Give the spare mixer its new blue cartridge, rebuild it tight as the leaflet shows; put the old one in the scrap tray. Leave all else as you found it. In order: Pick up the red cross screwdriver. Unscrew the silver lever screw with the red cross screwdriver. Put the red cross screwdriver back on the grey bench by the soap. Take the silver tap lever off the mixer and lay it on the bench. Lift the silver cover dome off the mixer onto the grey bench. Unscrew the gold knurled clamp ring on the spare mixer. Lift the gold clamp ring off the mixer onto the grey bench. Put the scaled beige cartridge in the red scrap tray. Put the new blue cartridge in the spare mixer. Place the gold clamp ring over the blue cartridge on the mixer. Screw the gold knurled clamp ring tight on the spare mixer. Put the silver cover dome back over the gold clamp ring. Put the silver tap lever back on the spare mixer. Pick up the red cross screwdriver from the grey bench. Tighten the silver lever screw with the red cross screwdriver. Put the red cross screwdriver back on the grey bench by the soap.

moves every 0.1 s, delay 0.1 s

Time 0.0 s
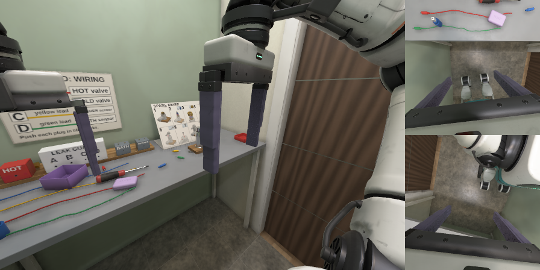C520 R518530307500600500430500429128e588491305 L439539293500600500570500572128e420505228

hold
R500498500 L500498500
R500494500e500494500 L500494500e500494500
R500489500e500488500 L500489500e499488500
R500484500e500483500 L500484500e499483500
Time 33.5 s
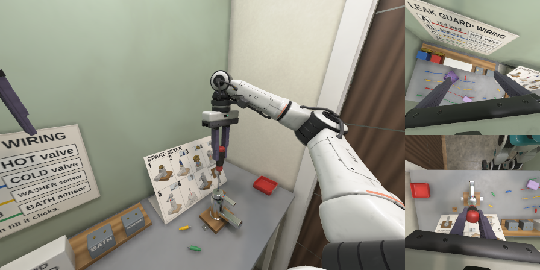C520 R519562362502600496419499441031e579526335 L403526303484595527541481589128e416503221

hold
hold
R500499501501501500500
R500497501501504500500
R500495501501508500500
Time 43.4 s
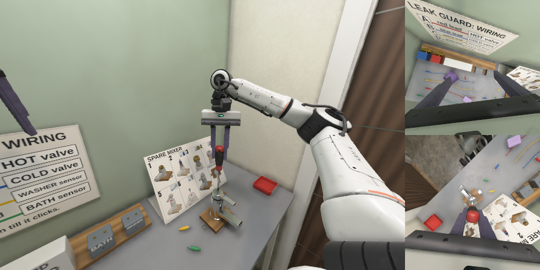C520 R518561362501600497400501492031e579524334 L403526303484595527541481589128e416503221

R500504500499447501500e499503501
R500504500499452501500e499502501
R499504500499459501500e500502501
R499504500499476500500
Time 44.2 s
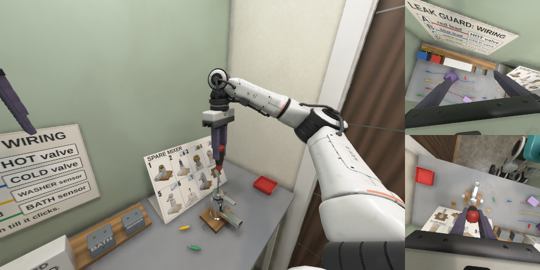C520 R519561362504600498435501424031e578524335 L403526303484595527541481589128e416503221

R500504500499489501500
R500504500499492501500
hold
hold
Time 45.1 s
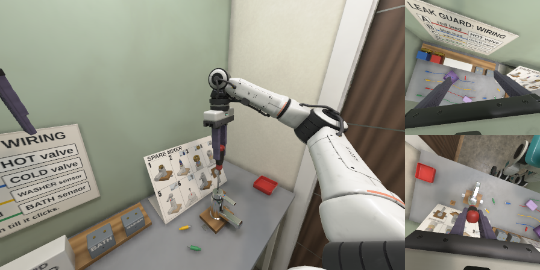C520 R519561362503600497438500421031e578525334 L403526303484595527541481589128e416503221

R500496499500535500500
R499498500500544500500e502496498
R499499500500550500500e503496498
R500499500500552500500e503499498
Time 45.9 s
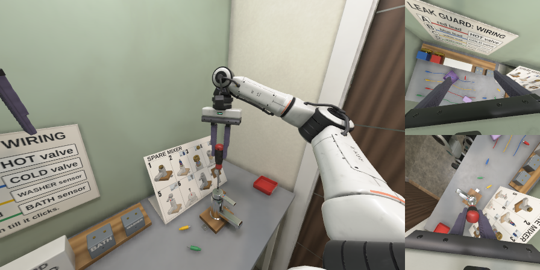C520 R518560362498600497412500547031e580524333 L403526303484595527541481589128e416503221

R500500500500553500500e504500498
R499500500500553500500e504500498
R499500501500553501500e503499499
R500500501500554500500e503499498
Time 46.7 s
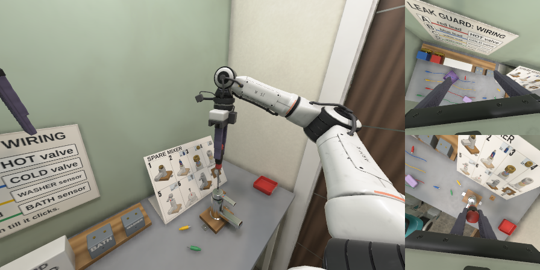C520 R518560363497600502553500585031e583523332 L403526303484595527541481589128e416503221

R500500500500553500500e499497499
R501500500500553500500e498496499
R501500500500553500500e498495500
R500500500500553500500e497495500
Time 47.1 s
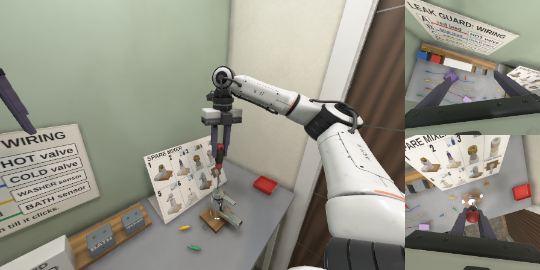C520 R518560363500600504600500509031e582521331 L403526303484595527541482589128e416503221

R500500500500552500500e497495500
R501499500500548500500e497496500
R501499499500541500500e498496499
R501500499500529500500
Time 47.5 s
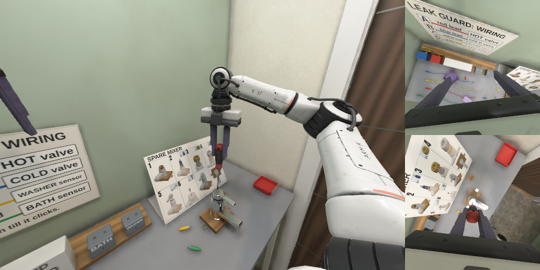C520 R519561363502600503584500446031e581520331 L403526303484595527541481589128e415503221

R500500500500517500500
R500500500500508500500
R500500500500503500500
hold
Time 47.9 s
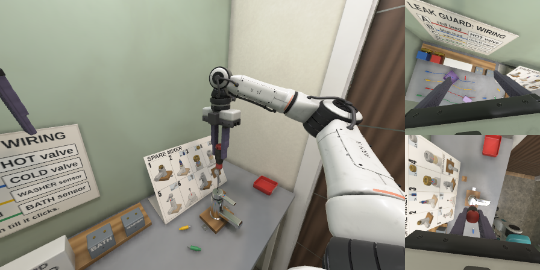C520 R519560363503600503569500428031e581519331 L403526303484595527541481589128e416503221

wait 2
R500501500
R500503500
R500504500500498500500
R501504500500495500500
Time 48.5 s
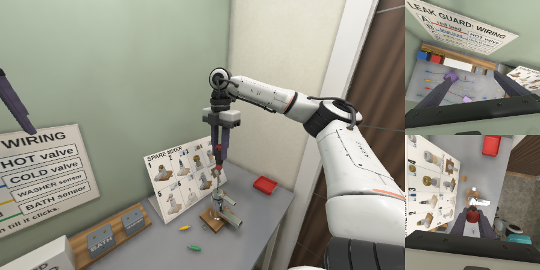C520 R519562363503600503570500429031e581519331 L403526303484595527541481589128e416503221

R500503500500492500500
R500503500500485500500
R500503500500478500500
R500503500500474500500
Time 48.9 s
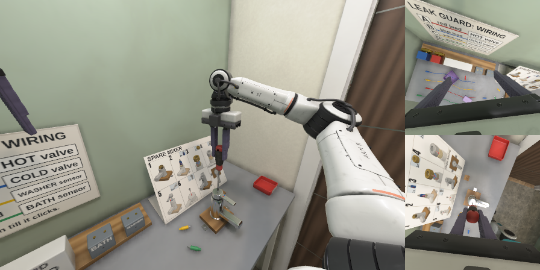C520 R519562363503600503581500442031e581520332 L403526303484595527541481589128e416503221

R500503500500473500500
R500502500499477500500
R500503501499484500500e502499499
R500503500499492500500
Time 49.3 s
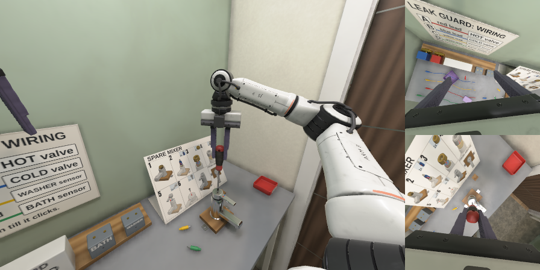C520 R519562363502600504597500475031e582522332 L403526303484595527541481589128e416503221

hold
hold
hold
R500503500500488500500
R500502500500477500500
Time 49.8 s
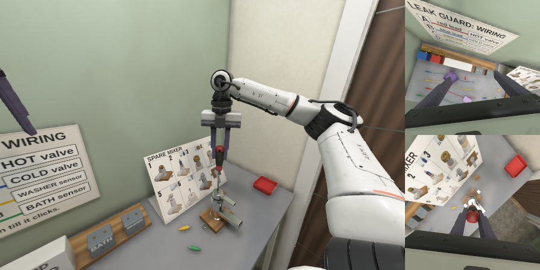C520 R519562363501600504598500481031e582521331 L403526303484595527541481589128e415503221

R499503501499473500500
R499503501499475500500
R499503500500484500500
hold
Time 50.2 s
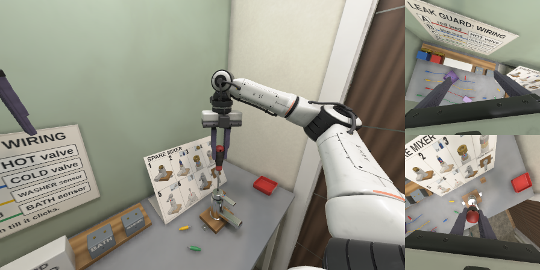C520 R518562363500600504599499515031e582522332 L403526303484595527541481589128e415503221

hold
R500503501499488500500
R500503501499477500500
R500503500500473500500
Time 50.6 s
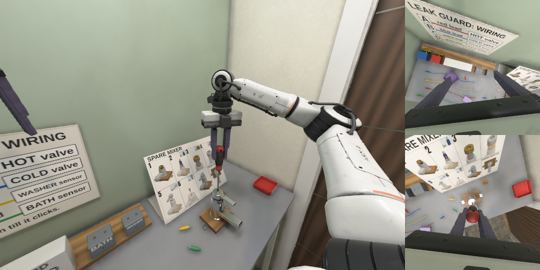C520 R518562363500600504596499528031e582523332 L403526303484595527541481589128e415503221

R500503500500475500500
R500503500500485500500
hold
R500503501500499500500
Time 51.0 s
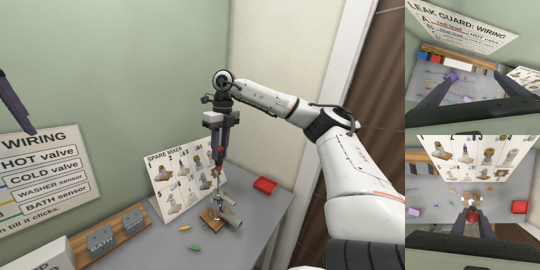C520 R518562363498600504581499558031e583524332 L403526303484595527541481589128e415503221

hold
hold
R500503500500488500500e502499498
R500503500500477500500e503500499
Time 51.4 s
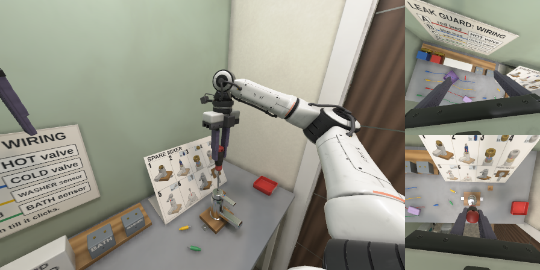C520 R518562363498600504580499560031e583523332 L403526303484595527541481589128e416503221

R500503500500473500500e502502500
R500503501499475500500
R500503501499484500500
hold
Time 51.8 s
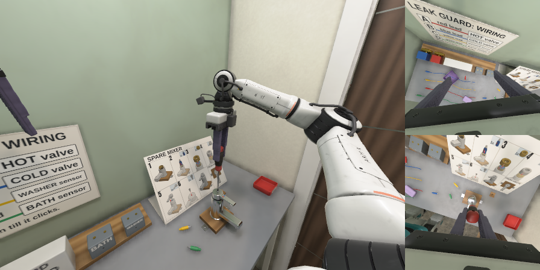C520 R518562363497600503552500585031e583524332 L403526303484595527541481589128e415503221

hold
R500503500500489500500
R500503500500477500500
R500503500500473500500
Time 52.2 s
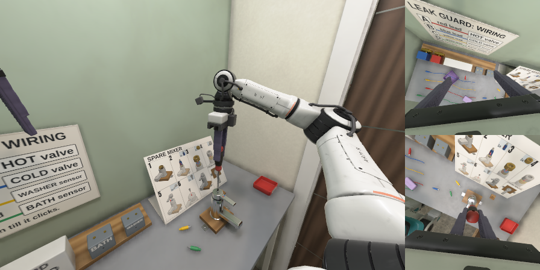C520 R518562363497600502544499590031e583524332 L403526303484595527541481589128e415503221

R500503500500475500500
R500503500500484500500
R500503501
hold
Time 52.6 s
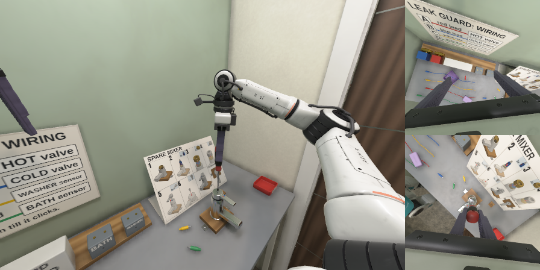C520 R518562363496600501512499599031e583525332 L403526303484595527541481589128e415503221

hold
R500503500500490500500
R500503500500477500500
R500503500500465500500e500499500
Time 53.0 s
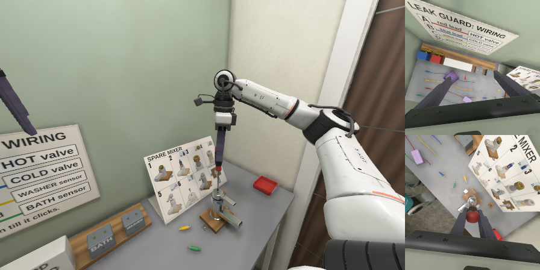C520 R518562363496600501505499600031e583525333 L403526303484595527541481589128e415503221

R500503500499456500500e499499500
R500503500500451500500e498501501
R500503500500450500500e497501502
R500503501500451500500e497501502
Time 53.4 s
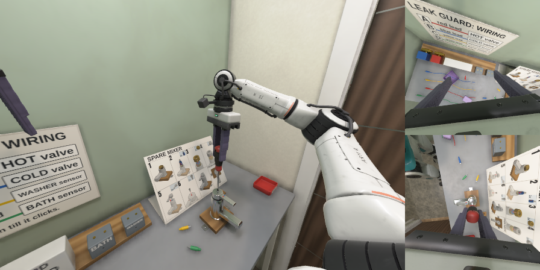C520 R518562362497600498437499578031e582525333 L403526303484595527541481589128e415503221

R500504501500451500500e497501502
R500504500500450500500e497501501
R500504500500450500500e498501501
R500504501500451500500
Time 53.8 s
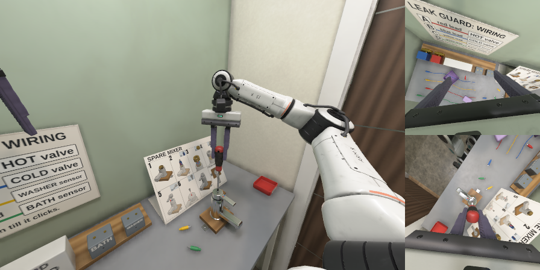C520 R518562362499600496403500523031e580524334 L403526303484595527541481589128e416503221

R500503501500451500500
R500503501500450501500
R500503501500452501500
R499503501500461501500e500500500
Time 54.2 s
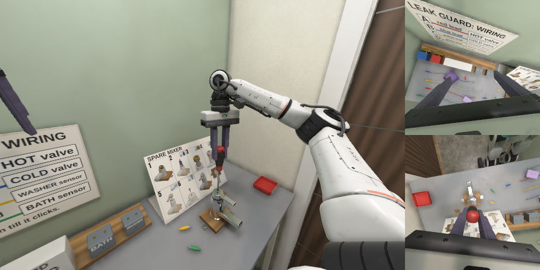C520 R519562362502600496419500442031e579525335 L403526303484595527541481589128e415503221

R499503501500472500500e501499499
R499503501500485501500
R499503501500495501500
hold
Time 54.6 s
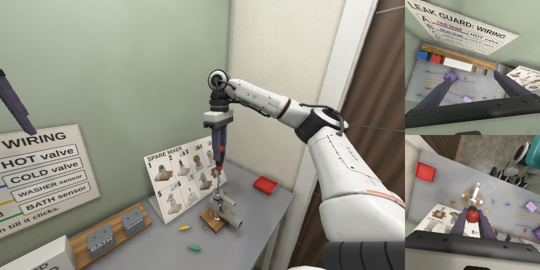C520 R519562362504600497443500418031e578525334 L403526303484595527541481589128e416503221

hold
R499502501
R500501501
R500499500500504501500
R500497499500511501500
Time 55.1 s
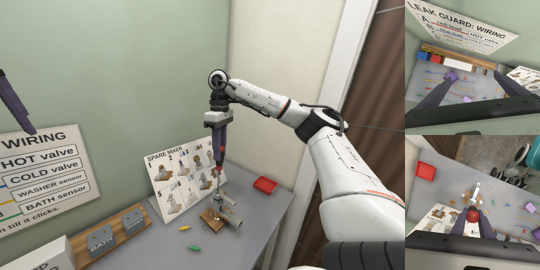C520 R519562362504600497443500418031e578525334 L403526303484595527541481589128e416503221

R499495499500522500500
R499495500500532500500
R500498500500542500500
R500500500500550500500e504498498
